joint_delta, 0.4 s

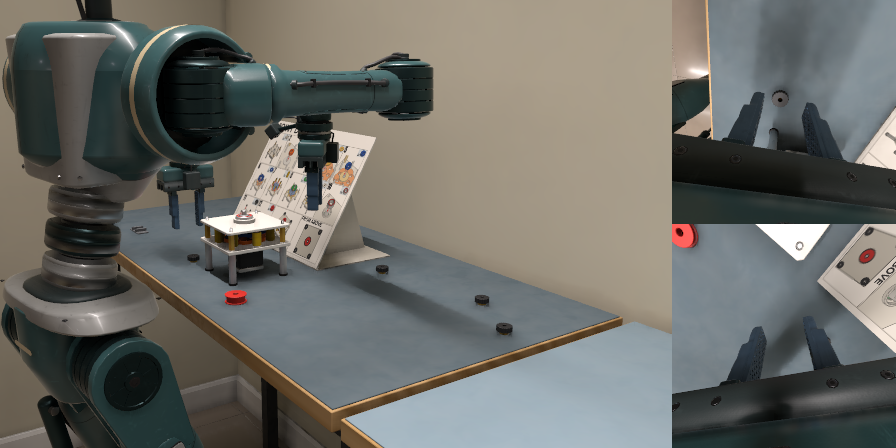R joints 90 21 -94 100 -90 86 -52, 425 -30 161, 0 0 -100, 76 65 0, 42. L joints 64 71 -82 130 73 -82 -41, 326 270 84, 0 0 -100, 99 -17 0, 43. Torso joints 473. Base. Camera -480 -1050 455, 67 71 -24, 73 -69 0

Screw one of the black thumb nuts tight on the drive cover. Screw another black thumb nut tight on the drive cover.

R487521494430494490250500 L485476490496474507524500 B500500500
